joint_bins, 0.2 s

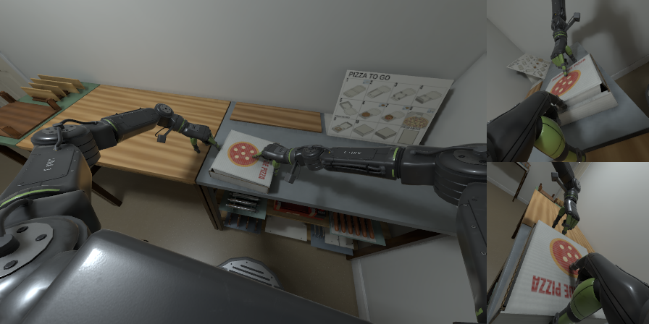R joints 86 19 -124 83 -4 3 92, 512 57 877, 11 28 -95, 35 89 30, 70, tips 15 -13 123, 15 101 125, 7 44 74, -10 40 66, -22 39 60. L joints 67 55 -88 62 141 -61 -94, 518 308 881, 5 -22 -97, -22 95 -23, 57, tips 15 2 125, 16 -96 125, 6 -44 74, -10 -40 66, -21 -39 60. Torso joints 475. Base. Head 17 53. Camera 95 23 1436, 58 17 -80, 28 -96 0

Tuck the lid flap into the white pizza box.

130 127 126 128 129 128 129 183 128 128 128 128 130 127 128 128 128 128 128 128 128 128 128 128 128 128 128 128 128 128 156 128 128 128 128 127 128 128 128 128 128 128 128 128 128 128 128 128 128 128 128 128
